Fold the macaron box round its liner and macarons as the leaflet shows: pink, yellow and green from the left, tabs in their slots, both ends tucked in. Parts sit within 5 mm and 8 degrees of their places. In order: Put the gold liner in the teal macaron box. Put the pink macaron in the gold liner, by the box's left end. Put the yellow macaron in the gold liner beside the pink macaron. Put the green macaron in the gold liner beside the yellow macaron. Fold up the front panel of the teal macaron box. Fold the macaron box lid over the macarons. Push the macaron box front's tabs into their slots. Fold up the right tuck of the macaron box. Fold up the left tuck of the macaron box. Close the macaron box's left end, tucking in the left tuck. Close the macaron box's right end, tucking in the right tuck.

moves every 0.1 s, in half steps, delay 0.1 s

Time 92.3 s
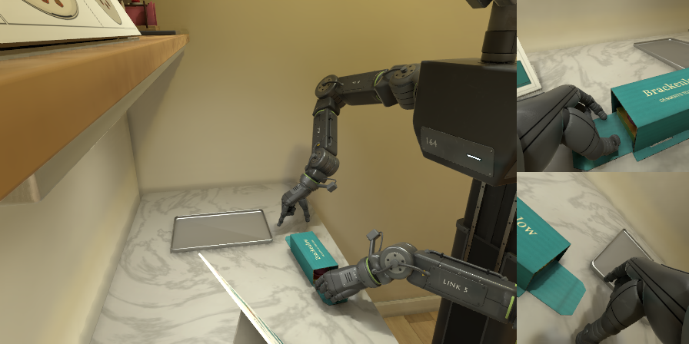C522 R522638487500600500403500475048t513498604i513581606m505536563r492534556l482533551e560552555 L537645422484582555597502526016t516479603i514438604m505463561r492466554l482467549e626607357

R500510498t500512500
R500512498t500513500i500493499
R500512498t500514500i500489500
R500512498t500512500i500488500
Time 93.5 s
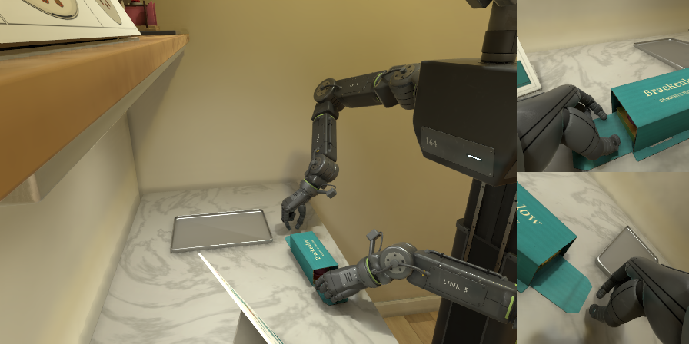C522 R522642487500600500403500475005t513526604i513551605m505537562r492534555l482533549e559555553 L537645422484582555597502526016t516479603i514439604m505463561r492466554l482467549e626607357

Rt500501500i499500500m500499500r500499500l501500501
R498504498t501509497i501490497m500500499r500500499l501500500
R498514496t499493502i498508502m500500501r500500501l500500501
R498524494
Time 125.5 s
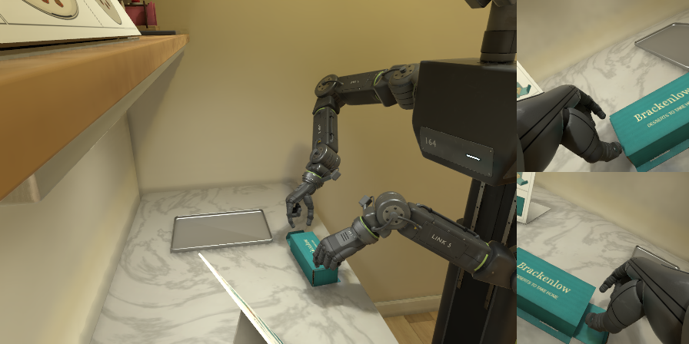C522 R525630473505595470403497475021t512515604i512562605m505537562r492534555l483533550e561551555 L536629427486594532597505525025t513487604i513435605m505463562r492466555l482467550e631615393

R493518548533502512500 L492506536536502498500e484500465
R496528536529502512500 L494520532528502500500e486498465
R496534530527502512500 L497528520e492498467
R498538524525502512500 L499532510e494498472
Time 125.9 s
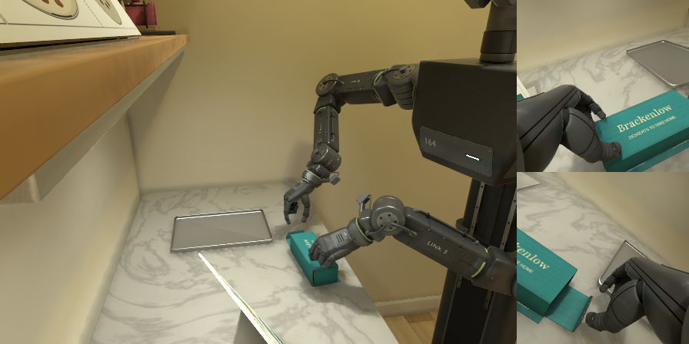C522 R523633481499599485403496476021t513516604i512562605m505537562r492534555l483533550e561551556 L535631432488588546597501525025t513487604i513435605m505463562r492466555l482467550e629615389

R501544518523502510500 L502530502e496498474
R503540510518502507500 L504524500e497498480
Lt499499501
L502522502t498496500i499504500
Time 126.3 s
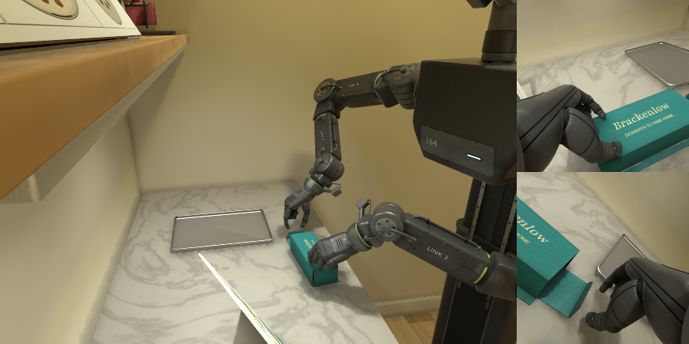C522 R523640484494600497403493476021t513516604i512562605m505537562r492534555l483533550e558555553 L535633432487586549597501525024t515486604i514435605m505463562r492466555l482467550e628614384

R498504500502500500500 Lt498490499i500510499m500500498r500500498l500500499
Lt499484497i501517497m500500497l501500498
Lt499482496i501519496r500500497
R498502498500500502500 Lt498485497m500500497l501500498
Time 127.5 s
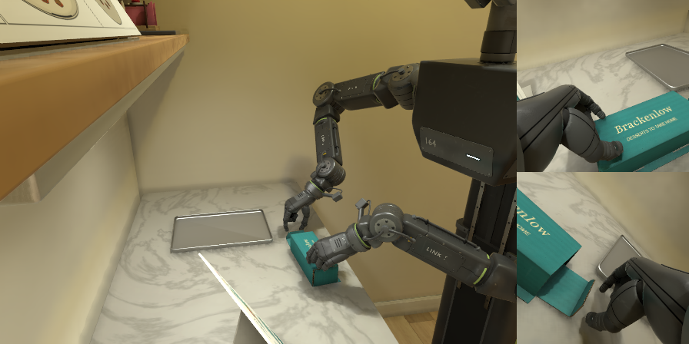C522 R522641484490599497403490476021t513516604i512562605m505537562r492534555l483533550e558557552 L533633432485586548597503525027t515488604i511433606m505463562r492467555l482467549e628615383

Lt494508500i501502499
Lt493506500i501503499
R504502498500500506500 L506506500t493504500
R507512490496496526500 L512514501498502496500t493503500e501500492
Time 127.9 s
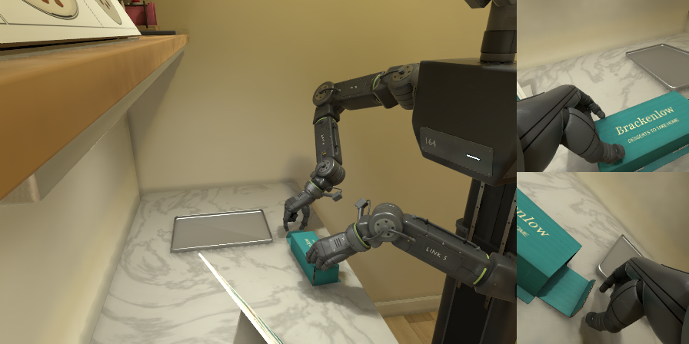C522 R522641484490599497403490476021t513516604i512562605m505537562r492534555l483533550e558557552 L533632432485586549597502525029t515491605i512435605m505463562r492467556l482467550e628615383

R511518483491492542500 L516518501498502494500t492502500e499498486
R513516479489488545500 L514520501e501498488
R513510479489488539500 L512518501t491504499i501503500e503500492
R511504481492490528500 Lt490506499
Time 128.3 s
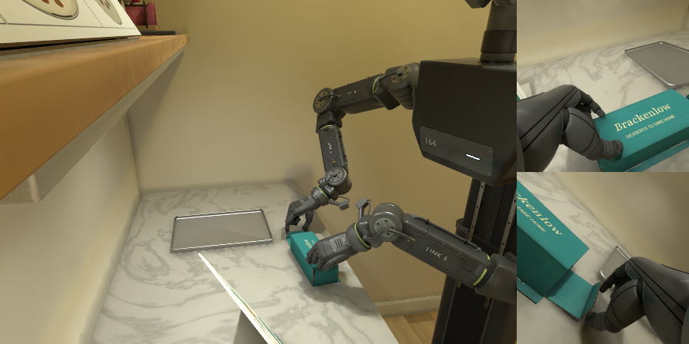C522 R523643481469595492409468472021t513516604i512562605m505537562r492534555l483533550e559563551 L534633432488586549597500524026t516485605i513431605m505463562r492467556l482467550e627614381

R509500481495496520500 Lt489506499i500507500
R509494485495500520500 Lt488507500i500508500
R509490485492504524500 Li500509500
R511484487488506533500t504499501 Lt487507500i500510500
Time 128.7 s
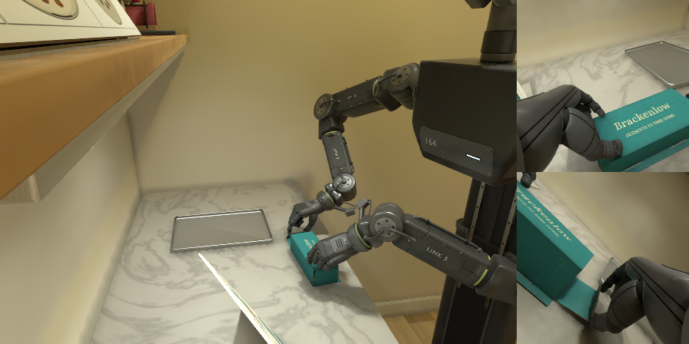C522 R524643479459591489414458472020t509517604i512562605m505537562r492534555l483533550e559566550 L534633432487586549597500525026t516485604i513430605m505463562r492467556l482467550e627614381

R511480487487504539500t506500501e517540489 Lt486507499i500511499
R513478485489492543500t508500501e526536496 Li500511499
R511480483493480542500t510501500e532528504 Lt485507499i500512499
R509484481498470536500t512501500e526514508 Li501513499
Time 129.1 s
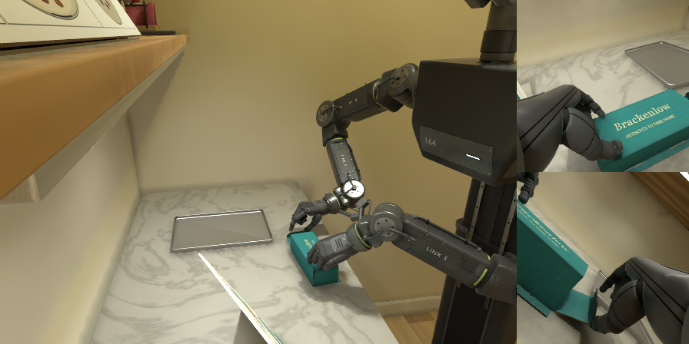C522 R525639477440578482427437473022t505515604i512562605m505537562r492534555l483533550e563572549 L534633432487586549597500525026t515486605i512431605m505463562r492467556l482467550e627614381

R507488480502464530500t514502500 L508518501t484507499
R505490480506460524500t515502501 Lt484507498i501514498
R503492486511460517500t510502500 Li501514498
R503494492516462501500t504503500 Lt483506498i501514498
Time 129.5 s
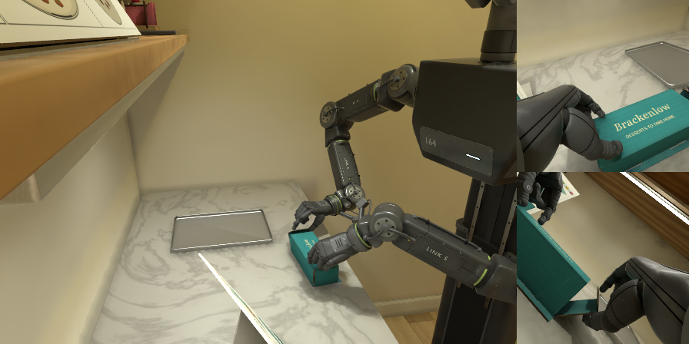C522 R525637474434569472443429460022t518515605i512562605m505537562r492534555l483533550e564572550 L534633432487586549597500525026t515486605i512433605m505463562r492467556l482467550e627614381

R500496494521470483500t501503500 Li502514498
R498498494524482470500t499502500 Lt482505498i501515498
R496500494525494460500t498502500 Li502515498
R496498496523502455500t496501500
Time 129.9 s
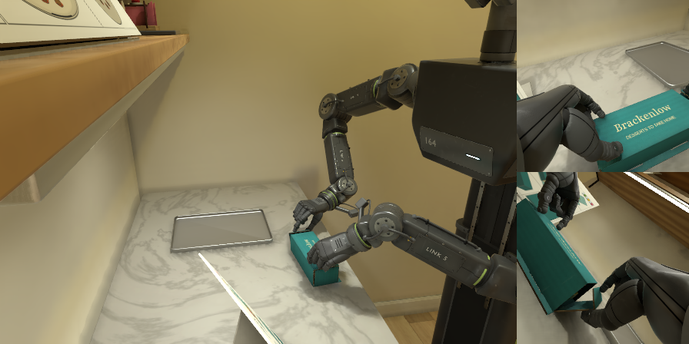C522 R525638473447580472442442442020t519517605i512563605m505537562r492534555l483533550e564564553 L534633432487586549597500525026t515487604i512433605m505463562r492467556l482467550e627614381

R498498496521508455500t495501500 Lt482504498i502516498
R498498494517510457500 Lt481504498
R499496490515512463500t497500500 Lt480504497
R501492486510512471500t498500500 Lt480503497i501517497
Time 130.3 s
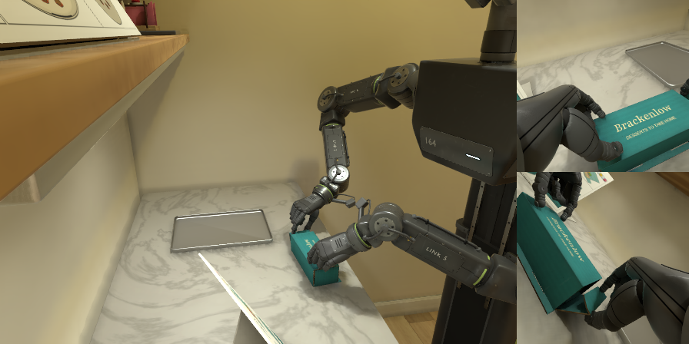C522 R525638473465592482430461440020t514517605i512562605m505537562r492534555l483533550e563561554 L534633432487586549597500525026t515487605i512433606m505463562r492467556l482467550e627614381

R503490484507514478500 Li502517497
R505490484503518488500
R505490486500522496500 Lt480502497i502518497
R505492488496526506500
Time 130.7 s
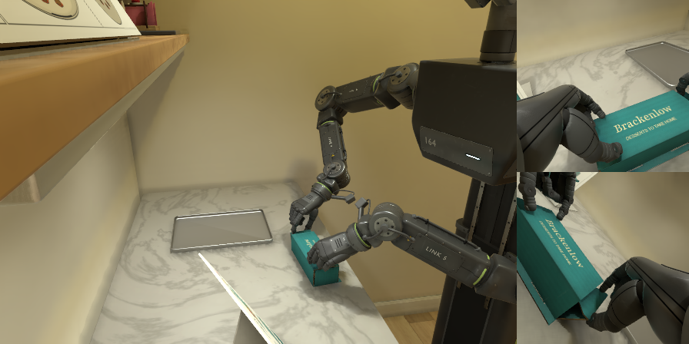C522 R525637471474596488420472447021t511516605i513562605m505537562r492534555l483533550e560561552 L534633432487586549597500525027t514488604i512434605m505463562r492467556l482467550e627614381

R505494490491530511500 Lt480501497
R503494490489530515500
R501494490489530513500t502502499 Li502518497
R498496494493526508500 Lt481500498i503519497
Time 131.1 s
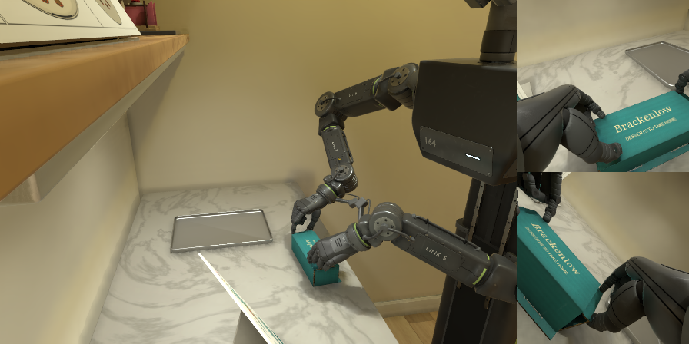C522 R525636470467594488415465460021t511516605i512562605m505537562r492534555l483533550e560565551 L534633433487586549597500525027t513488604i512434605m505463562r492467556l482467550e627614381

R496498500496522498500t502505500i500496500
R493498510501518484500t502505500i500495500 Lt481499498
R491500515502514472500i500495500e486474503 Li502519496
R495504518503512460500t502504500e487466509
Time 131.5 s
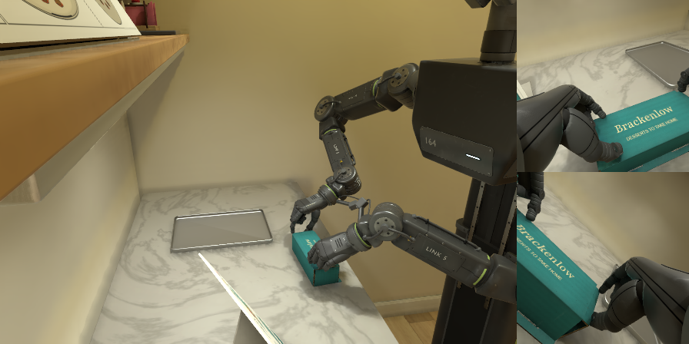C522 R525636471468594490410467471017t511519604i513559605m505537562r492534555l483533550e560568549 L534633432488586549597500525027t514488605i513434606m505463562r492467556l482467550e627614381

R499506514501510458500t502510498i502489497m500500499r500500499e489468509
Rt503525491i504475490m500500497r500500498l500500498 Lt481498498i501519496
R502498502499504484500t500498500i500501500m500500499r500500499l500499500 Lt482497497
R502498500t499493502m500500501r500500501
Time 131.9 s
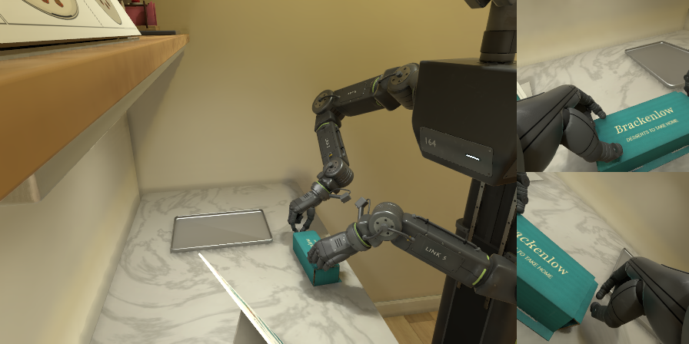C522 R525637473487599492404485476000t514534601i515543601m505537561r492534554l482533549e558563550 L534632433488586549597499525027t513489605i513435606m505463562r492467556l482467550e627614381

R502498498500500498500l500500501 Lt483496497
Li502519495
Lt484495498
R510498497500502500500 L508520499
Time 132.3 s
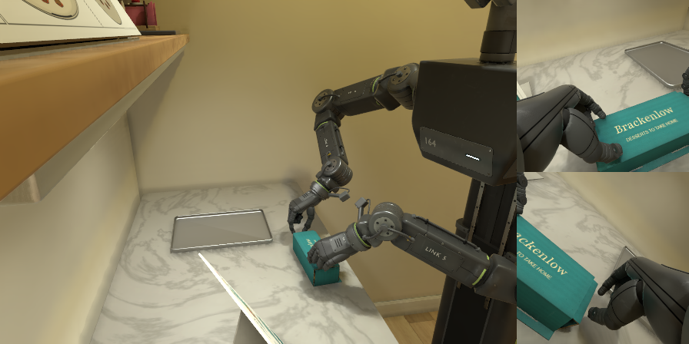C522 R525637473489599492404487476011t513522604i513556605m505537562r492534555l482533550e558563550 L534633433488586549597499525027t513489604i513435605m505463562r492467556l482467550e627614381

R518498493500506500500 L506520498e501498488
R521498489 L506522500t485494498e497496482
R517500487 L504522500t485493498e493496480
R509502485 L506524502t485492498e495496482
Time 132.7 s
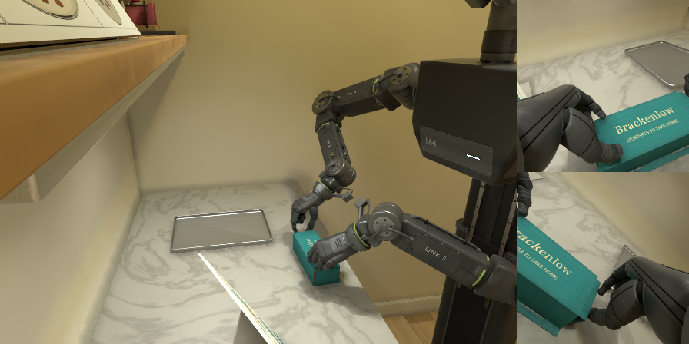C522 R527636472489599492403487479012t513522604i513556605m505537562r492534556l482533550e558564549 L534633433488586549597499525027t513489605i513436605m505463562r492467556l482467550e626614380

R507502482 Lt486491498e495498482
R505502484 L506522504e495498482
R505500484 Lt487490498e497498484
hold
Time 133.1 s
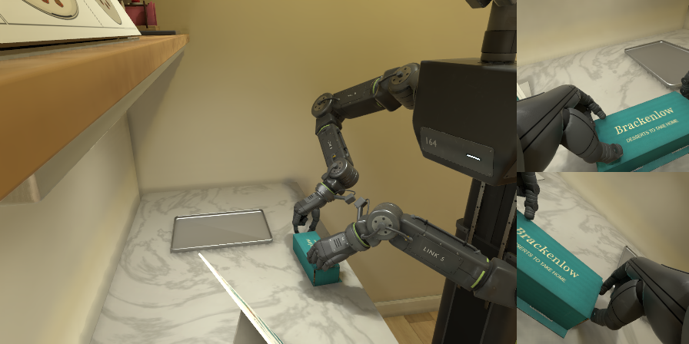C522 R528637470489599492403487479012t512522604i513557605m505537562r492534556l482533550e557566548 L534633433489586549597499525027t513490605i513436605m505463562r492467556l482467550e623613376

Rt502499501i500499501 L506522504t488489498i502519496
Lt488488498
hold
Rt503499500 Lt489487498
Rt504499500
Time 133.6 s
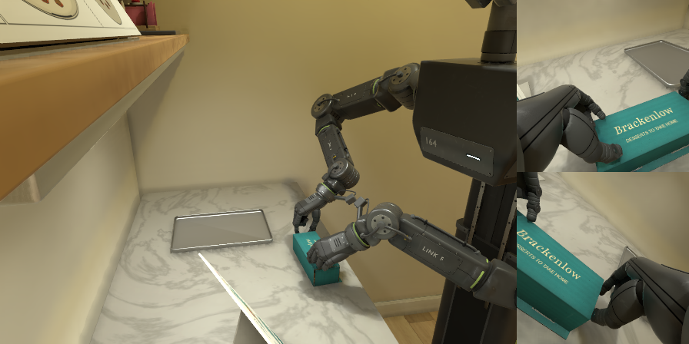C522 R528637469488599492403487479012t511522604i512557606m505537562r492534556l482533550e556566547 L534633433489586549597498524027t513489605i512435605m505463562r492467556l482467550e622613375

Ri500498499 Lt490486498
Li502519497
Rt505499500i501498499 Lt490485497
Lt491485497
R500500498 Li503519496
R498500506 L504518500t492484497
R495496520t505495501i500503500 L504510498
R492484536t505488500i501510500 L504496498
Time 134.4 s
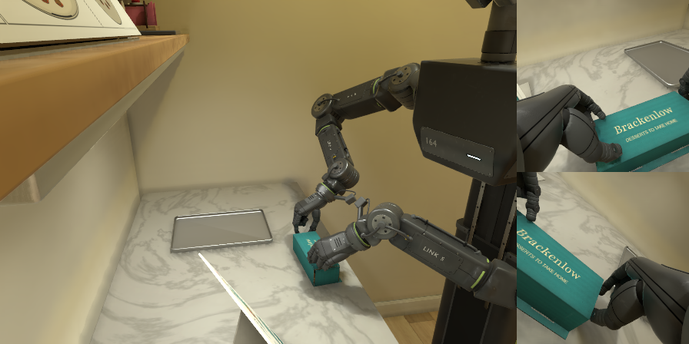C522 R528637470489599492403487479012t513522604i513556605m505537562r492534556l482533550e557565548 L534633433489586549597499524027t513488605i512435606m505463562r492467556l482467550e623613375

R491470545498498500500t502481499i500516500 L504478496t491488498i502515497
R493458548494492500500t498482499i500518500 L507454492t492499499i501508498
R495450546488486501500t496483500i499518500 L509436483496502504500t498516502i499478503e485492481
R495446542484482501500t497484499i500518499 L514436465489508507500t505527502i498467503
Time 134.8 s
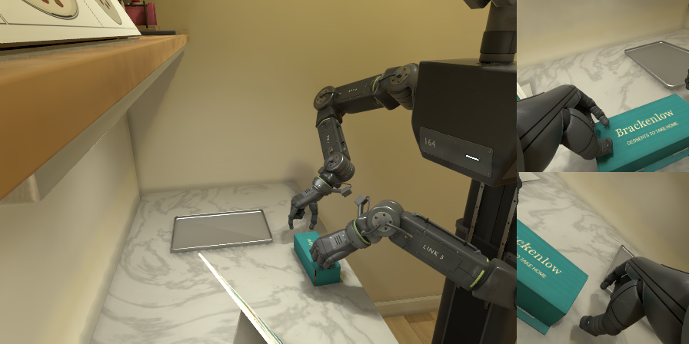C522 R526633476489599491403487478036t516506604i513571605m505537562r492534556l482533550e560559553 L534630432489587548597499524008t505477603i515449603m505463562r492467556l482467550e622613375

R495442542482478501500t498489499 L521448451483514511500t508528500i499471500
R495434546480474499500 L526460440479516513500i500482497
R497430546478472499500 L529466434475518514500t504510498
R499436542480476499500 L533466422471522516500i500494498
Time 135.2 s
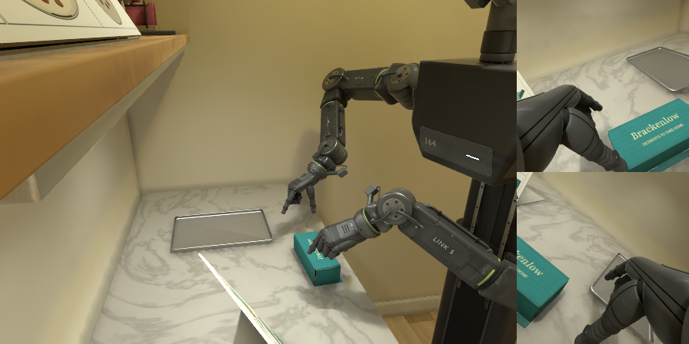C522 R525623484491597479407484466060t513490603i513588604m505537562r492534556l482533550e571541562 L537620424486590541598507518056t512508604i513416605m505463562r492467556l482467550e623610365

R502450532484480499500 L536464416469522518500
R501470518490488499500 L531468422473520516500
L524476437479516511500
L515486463488510505500
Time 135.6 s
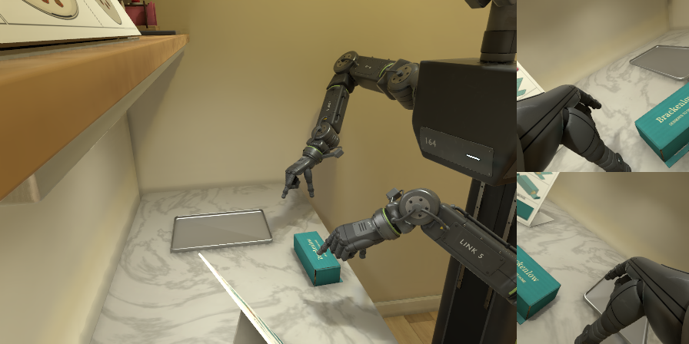C522 R525615488494595470411481459060t513490603i513588604m505537562r492534556l482533550e577533564 L542615413482594529598517506059t513510603i513413605m505463562r492467556l482467550e626605354

hold
hold
hold
hold
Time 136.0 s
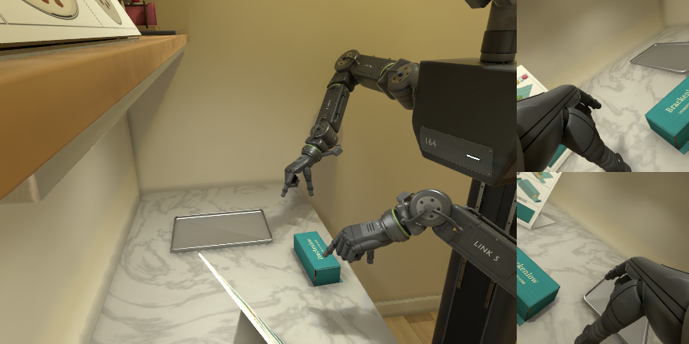C522 R525615488494595469411481458060t513490603i513588604m505537562r492534556l482533550e578533564 L543614408481595525598519500060t513510603i513413605m505463562r492467556l482467550e627603349

L502500498
hold
L502500498
R504498498 L504498496
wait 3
